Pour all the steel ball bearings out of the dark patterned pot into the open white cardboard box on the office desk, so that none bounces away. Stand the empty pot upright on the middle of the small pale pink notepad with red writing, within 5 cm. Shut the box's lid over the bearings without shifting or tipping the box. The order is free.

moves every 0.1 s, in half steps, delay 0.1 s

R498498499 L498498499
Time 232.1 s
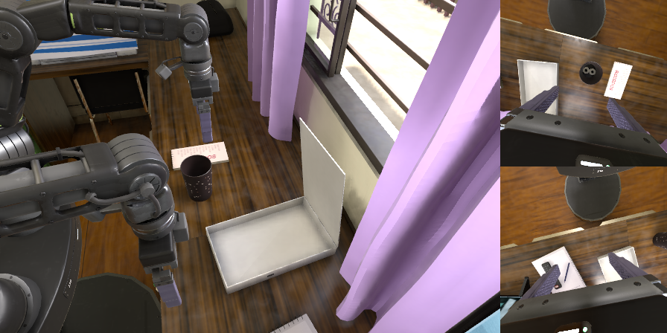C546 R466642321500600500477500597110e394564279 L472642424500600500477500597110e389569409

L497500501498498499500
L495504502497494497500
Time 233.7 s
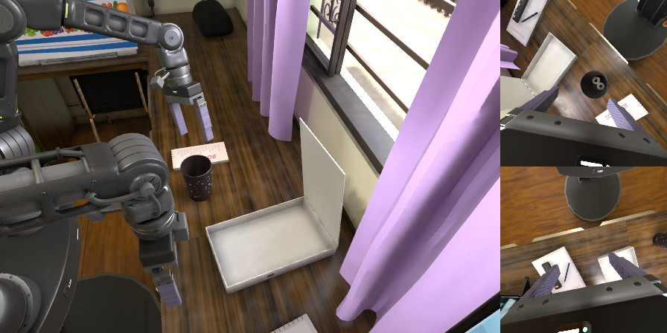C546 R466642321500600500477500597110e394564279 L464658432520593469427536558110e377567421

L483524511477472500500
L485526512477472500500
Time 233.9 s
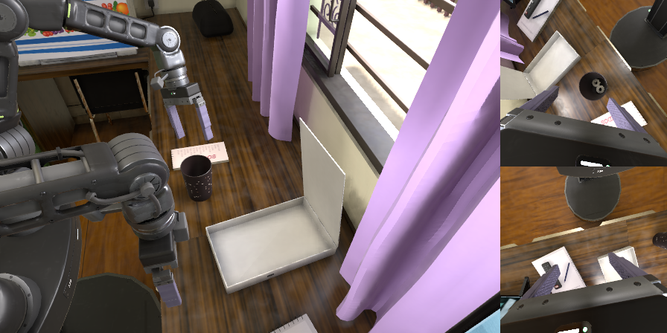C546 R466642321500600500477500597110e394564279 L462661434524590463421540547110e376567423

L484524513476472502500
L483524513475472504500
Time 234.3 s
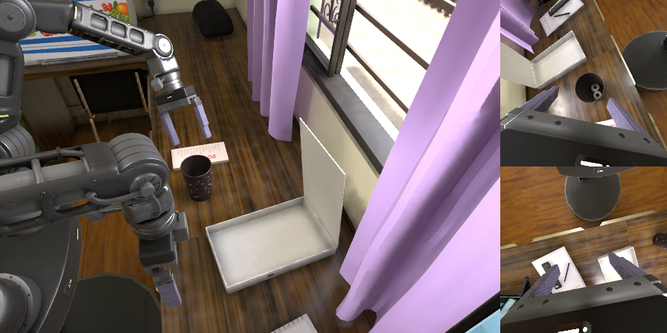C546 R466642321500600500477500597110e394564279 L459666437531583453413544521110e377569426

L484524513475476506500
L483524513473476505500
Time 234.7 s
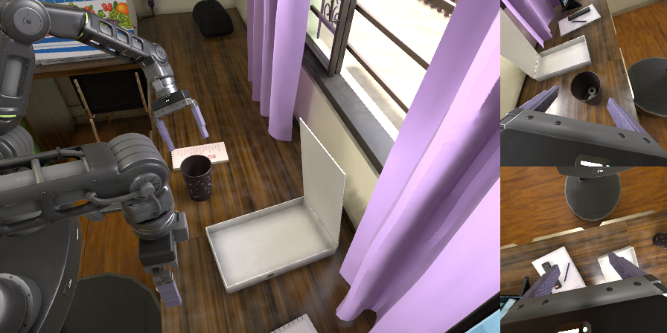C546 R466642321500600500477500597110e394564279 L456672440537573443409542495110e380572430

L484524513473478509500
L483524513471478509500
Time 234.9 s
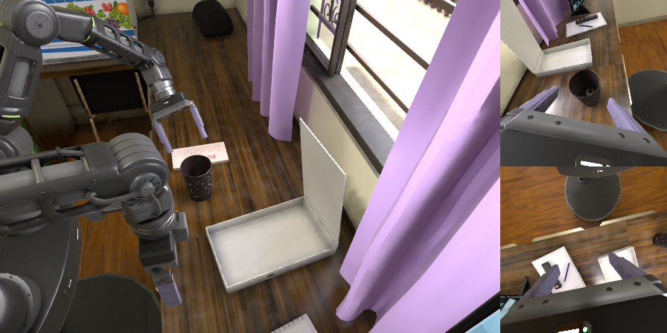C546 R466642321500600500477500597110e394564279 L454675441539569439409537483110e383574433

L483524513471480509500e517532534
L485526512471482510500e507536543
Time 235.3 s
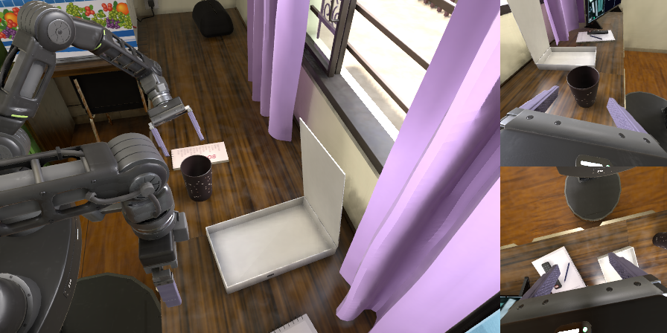C546 R466642321500600500477500597110e394564279 L451681444544558431411524462110e386581440

L489536502470484512500e500546547
L491536501472484513500e501548543
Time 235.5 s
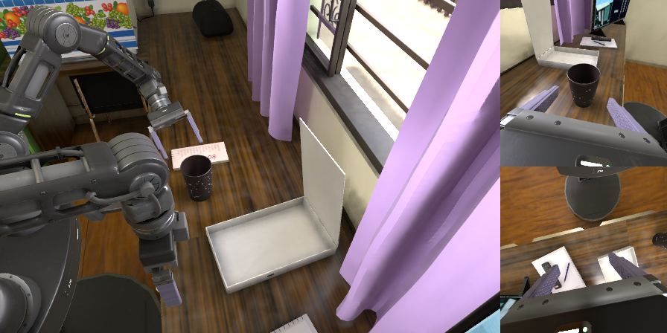C546 R466641321500600500477500597110e394564279 L450685445547551428413515454110e386586446

L494530498475488510500e500542534
L496520499483492506500e499532525
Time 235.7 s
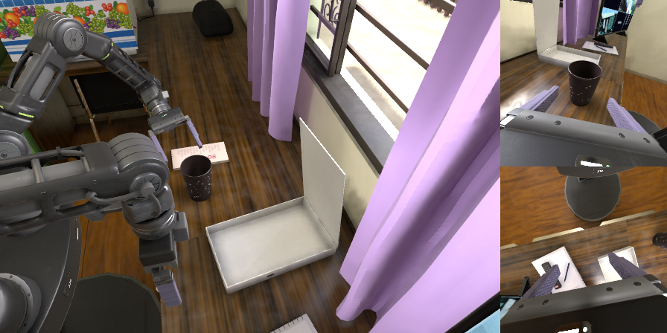C546 R466642321500600500477500597110e394564279 L449689445548546425415505448110e386591450

L496512499490494503500
hold
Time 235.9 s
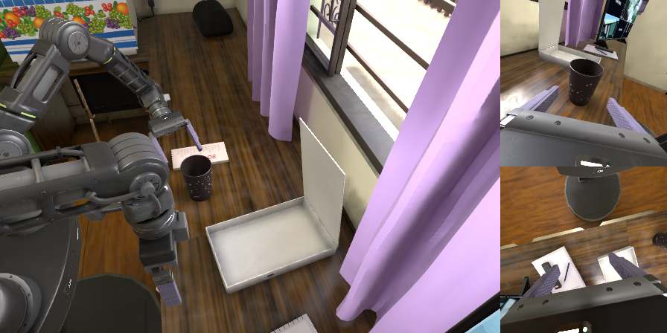C546 R466642321500600500477500597110e394564279 L449691445549543424416501446110e386595453

L498500499500500500500
L498498499
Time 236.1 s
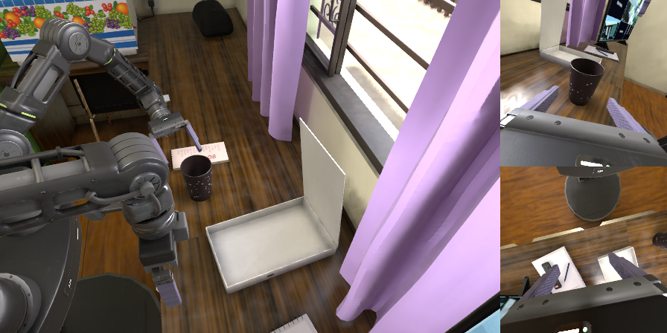C546 R466642321500600500477500597110e394564279 L449692445550542424416500445110e386596454

hold
hold
hold
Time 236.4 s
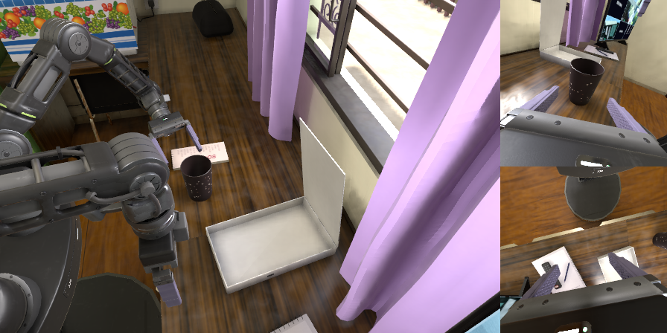C546 R466642321500600500477500597110e394564279 L449692445550542424416500445110e386596454

L499496497
hold
L497498497
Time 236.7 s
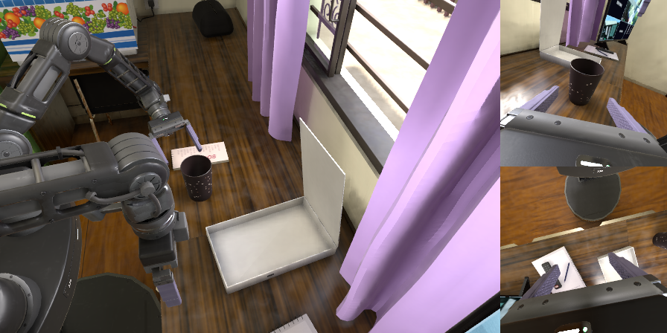C546 R466642321500600500477500597110e394564279 L449691445550542424416500445110e386596454

hold
hold
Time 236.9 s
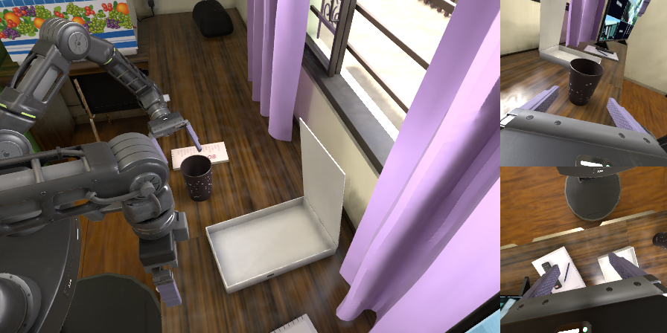C546 R466642321500600500477500597110e394564279 L449691445550542424416500445110e386595454

L507506486e497502503
L517514472e495506507
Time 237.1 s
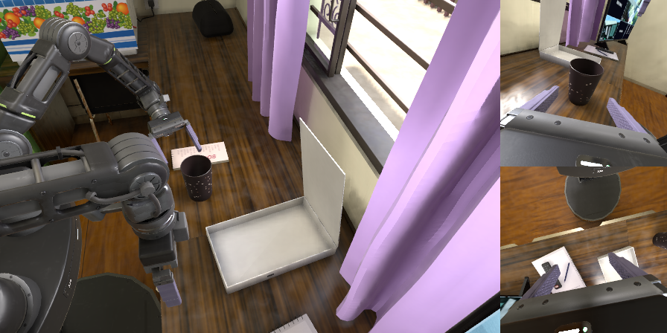C546 R466642321500600500477500597110e394564279 L449692445550542424416500445110e386595454

L526520458e494510511
L532526448e502512507
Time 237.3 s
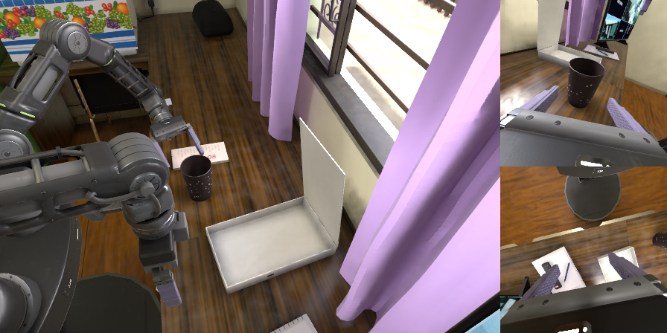C546 R466642321500600500477500597110e394564279 L451694441550542424416500445110e385596455

L535528445
L535528445
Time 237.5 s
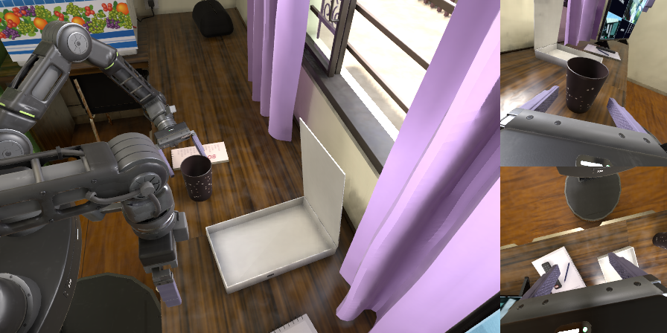C546 R466642321500600500477500597110e394564279 L455697435550542424416500445110e385598456

L535528447
L531524452500500500460
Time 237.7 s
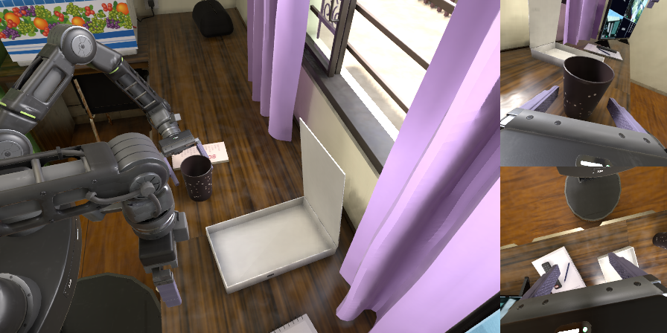C546 R467642321500600500477500597110e394564279 L459700429549542424416500446110e388599455

L521516465500500500460
L513508477502500501460
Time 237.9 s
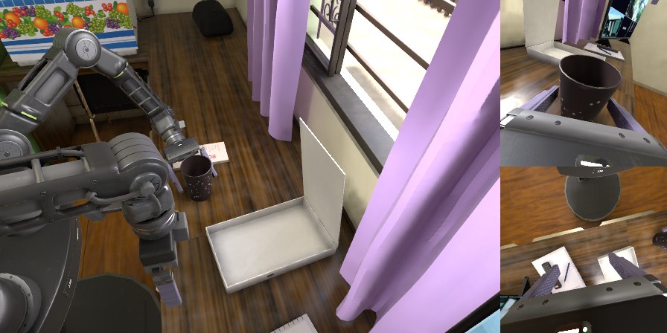C546 R467642321500600500477500597110e394564279 L463703424549542424416500446110e391601455

L504504489
hold
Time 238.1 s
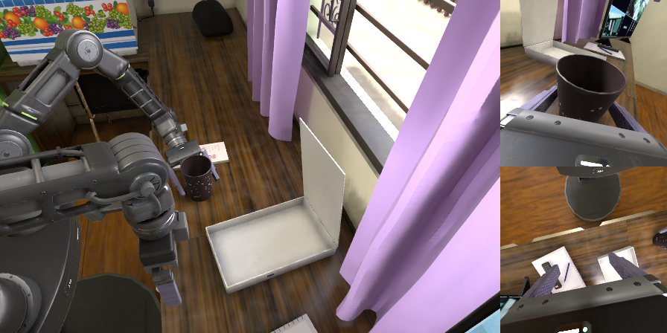C546 R466642321500600500477500597110e394564279 L464704422549542424416500446107e392602454

L498498499500500500460
R498500499 L498498499500500500460
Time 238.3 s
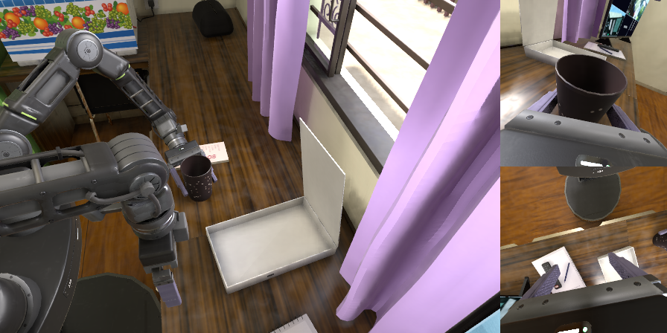C546 R466642321500600500477500597110e394564279 L464704422549543424416500446089e392602454

L498498499500500500490
L498498499500500500490
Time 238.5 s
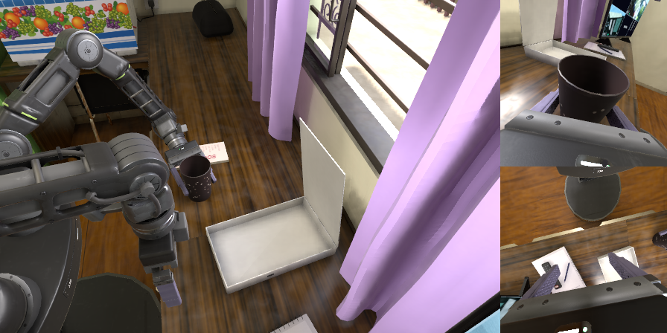C546 R466642321500600500477500597110e394564279 L464704422549543424416500446088e392602454

L498498499500500500490
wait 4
L498476499
L501450498498498499500
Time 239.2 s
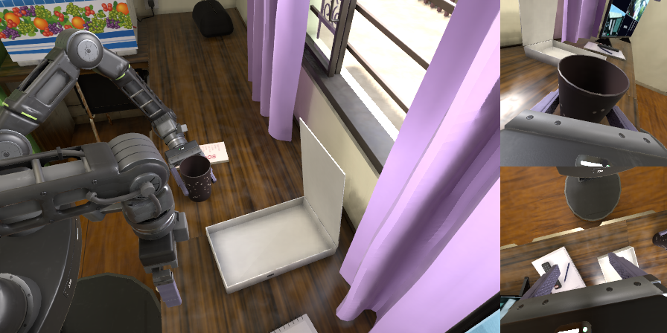C546 R466642321500600500477500597110e394564279 L464704422549543424416500446087e392602454

L509426486495496502500
L519420471490492509500
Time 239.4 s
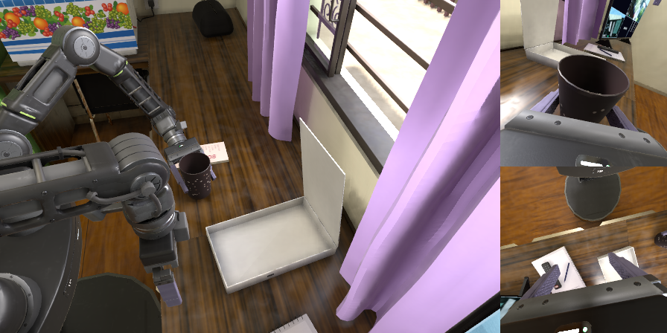C546 R467642321500600500477500597110e394564279 L464699422550542424417500445087e390598453

L534442455484488515500
L544472444478484520500
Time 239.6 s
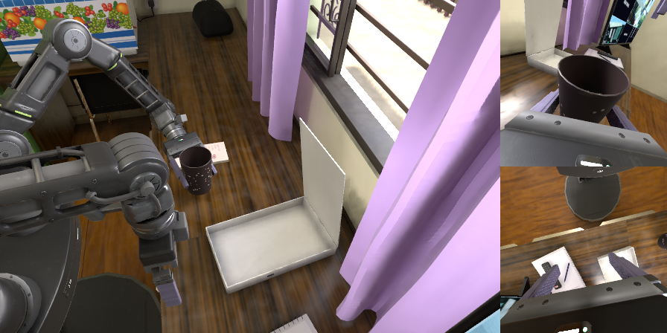C546 R466642321500600500477500597110e394564279 L466691420551542424418495443087e388592450

L548486439477482521500
L548486439477482521500
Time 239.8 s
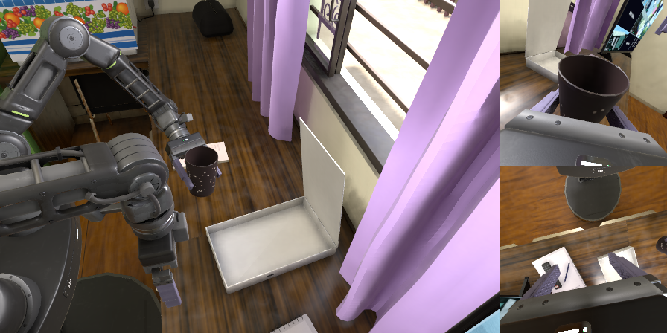C546 R466642321500600500477500597110e394564279 L471688413552539424423484439087e390592448

L546486438477482521500
L547486436475482523500
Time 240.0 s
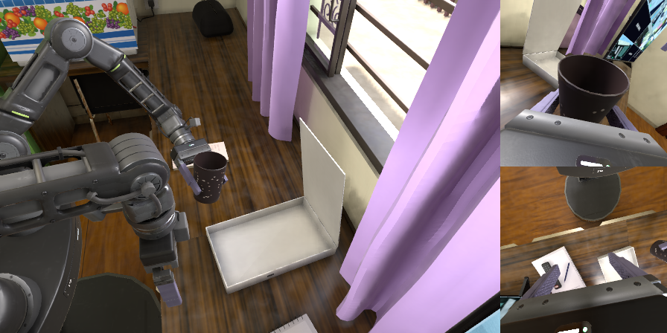C546 R467642321500600500477500597110e394564279 L477686407554537424429472436087e392592446

L546488438475482523500
L548488439475484521500
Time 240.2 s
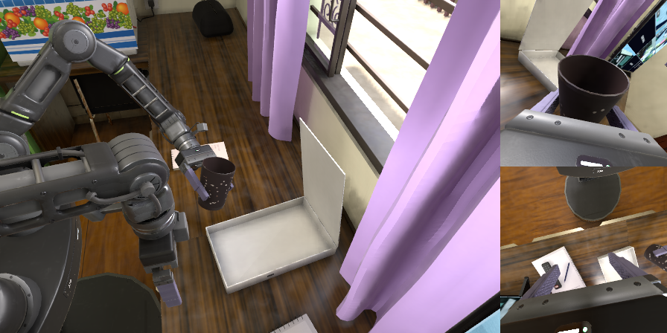C546 R466642321500600500477500597110e394564279 L482685400556535424436460434087e395593445

L548486439475484521500
L548486439475484521500
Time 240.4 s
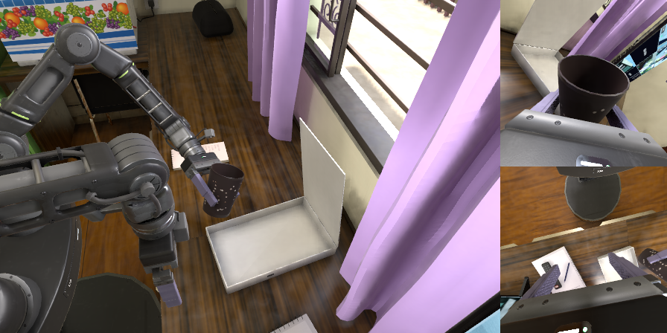C546 R466642321500600500477500597110e394564279 L487684393557532425444448435087e398594443

L548486439475484521500
L548486439475484523500
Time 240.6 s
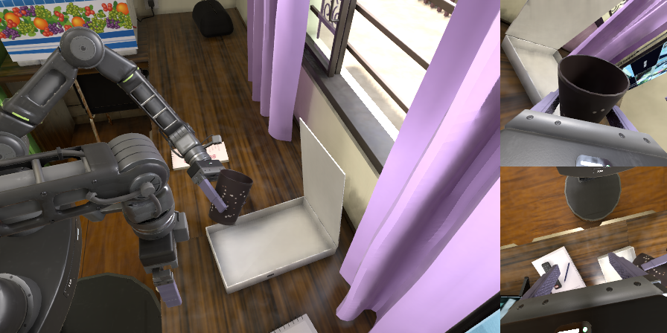C546 R466642321500600500477500597110e394564279 L493683386559530425452438438087e401595441

L546490438475486523500
L548492439473486520500
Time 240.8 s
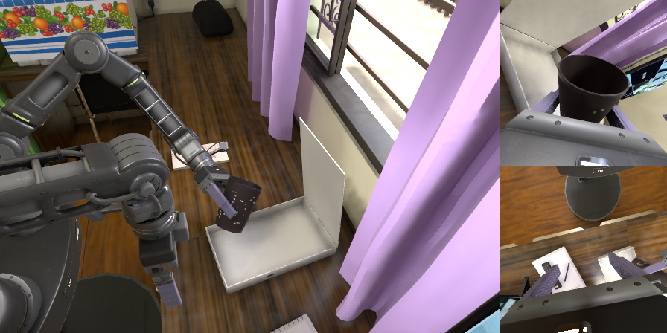C546 R466642321500600500477500597110e394564279 L498682379561528426462428442087e404597439

L547496441473486520500
L548498439473486520500
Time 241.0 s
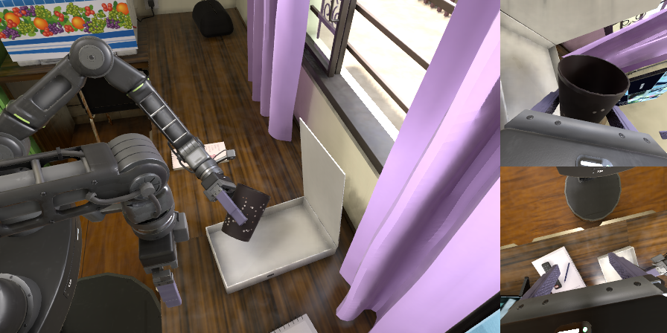C546 R466642321500600500477500597110e393564279 L504681373563525426471420448087e408600437

L547500441473486520500
L544502446474488518500
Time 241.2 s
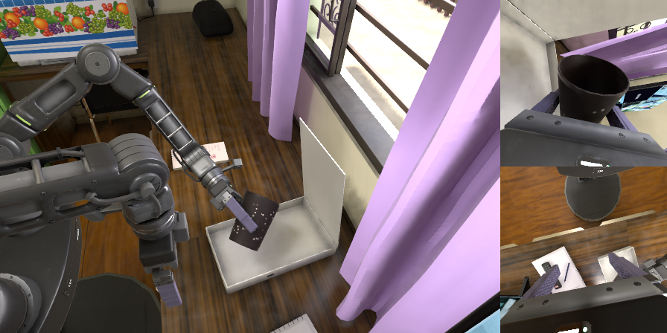C546 R467642321500600500477500597110e393564279 L509682366564523427480413455087e412603435

L534502459480492514500
L523500472488494508500
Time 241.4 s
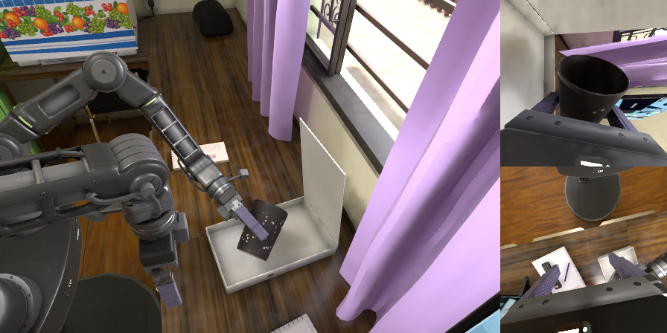C546 R467642321500600500477500597110e393564279 L514682359566520428489408464087e415607432

L511498487494496504500
hold
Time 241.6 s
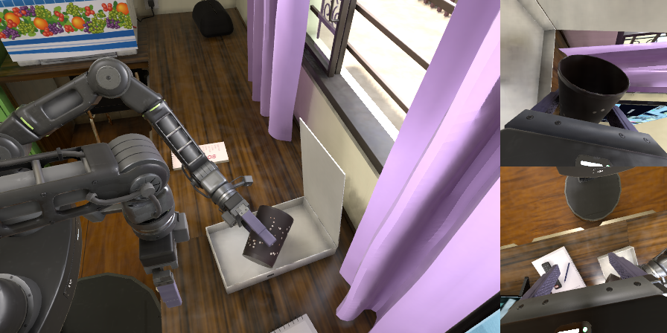C546 R467642321500600500477500597110e393564279 L517683356567520428493406468087e417610431

hold
hold
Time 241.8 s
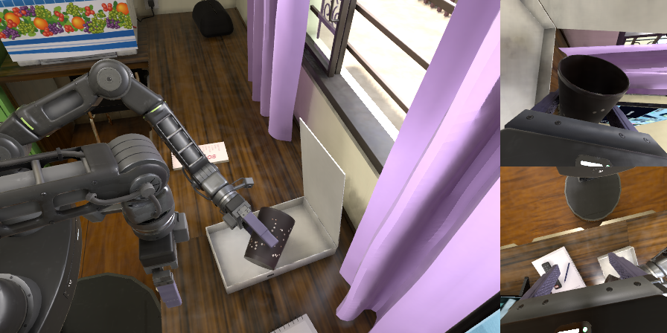C546 R466642321500600500477500597110e393564279 L518683356567519428494405469087e418610431

hold
hold
L497496501
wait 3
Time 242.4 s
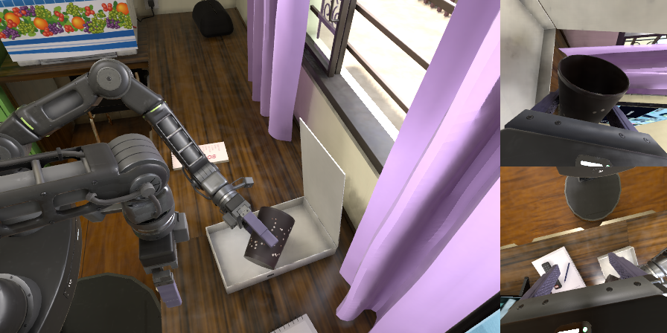C546 R467642321500600500477500597110e393564279 L518683356567519428494405469087e417610431

L497498501494498504500
L497500501490498511500
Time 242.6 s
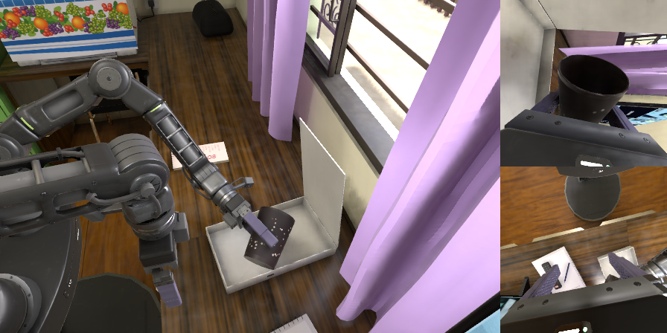C546 R467642321500600500477500597110e393564279 L518683356567519429494405469087e417610431

L498504499484496515500
L498504499480494520500
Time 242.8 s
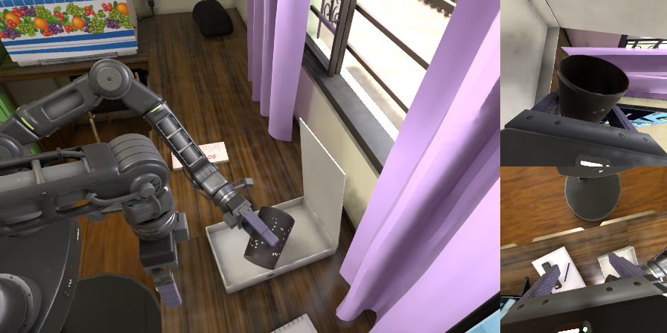C546 R467642321500600500477500597110e393564279 L518683356567519428500404474087e417610431

L498504499478494524500
L497504501478494526500
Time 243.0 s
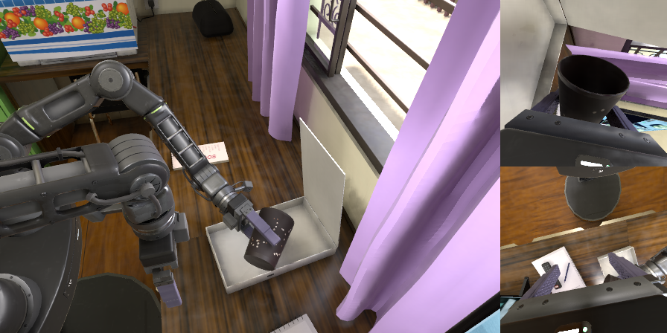C546 R467642321500600500477500597110e393564279 L518684356567519428508402482087e418612432

L497506501476494525500
L498504499476492523500e506508496
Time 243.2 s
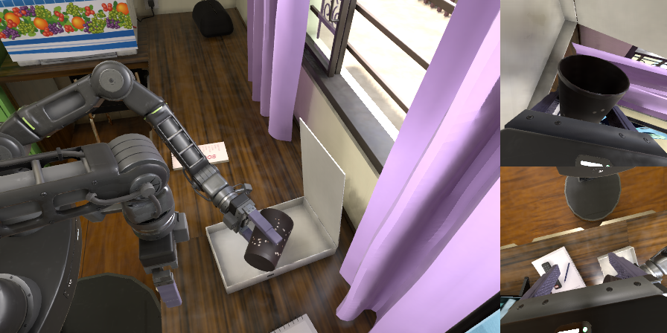C546 R467642321500600500477500597110e393564279 L518685356567520428519402491087e418612432

L498502499476492523500
L497502497479494522500
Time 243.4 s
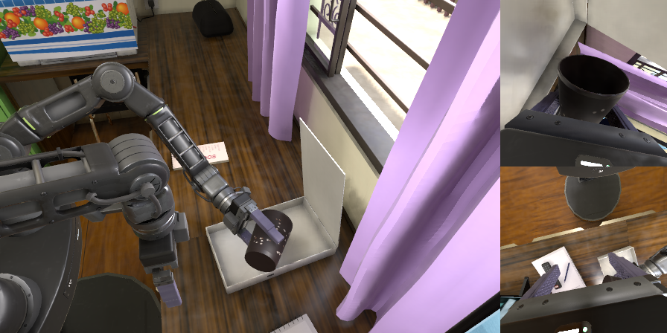C546 R467642321500600500477500597110e393564279 L518686356567519429527404500087e418613432

L498502499482496519500
L498498499483496517500
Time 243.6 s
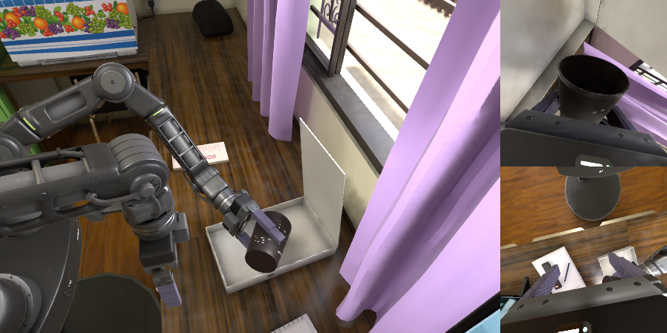C546 R466642321500600500477500597110e393564279 L518686356567519429535407508087e418613432

L496498499484496515500
L497498497486496516500
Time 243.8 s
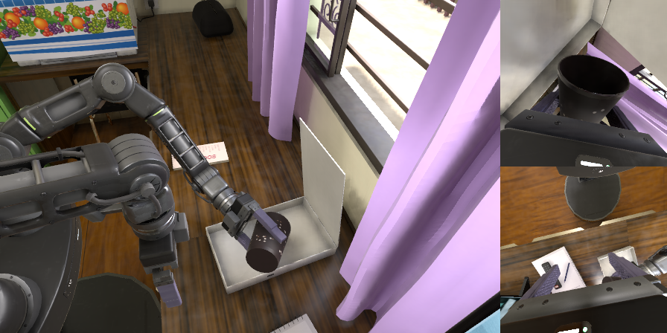C546 R467642321500600500477500597110e393564279 L518686356567519429541410515087e418614432

L497498497486496516500
L497496497484496515500
